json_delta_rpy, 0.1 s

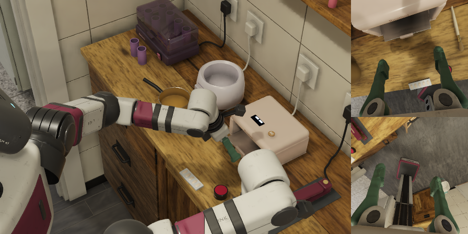R 509 92 372, 0 0 -100, 0 -100 0, 100. L 379 592 89, 26 26 -93, 70 -71 0, 100. Camera 521 -516 1305, -17 69 -71, 97 24 -1

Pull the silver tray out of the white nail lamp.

{"left": {"position": {"x": 6.2, "y": 6.7, "z": -9.6}, "grip": 0.69}}
